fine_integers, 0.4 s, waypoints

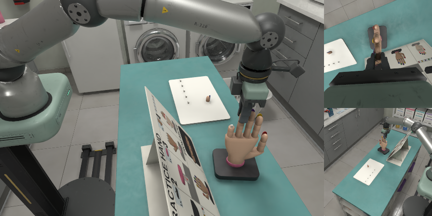R 698 -217 226, 0 0 -100, -21 -98 0, 16. Base. Camera 450 -626 623, 6 77 -64, 99 -12 -5
69772,-21713,22631,-31218,3366,-8,1599,0,0,0

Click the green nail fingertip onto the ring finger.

69742,-21770,21167,-31226,3227,33,5,-2,39,2
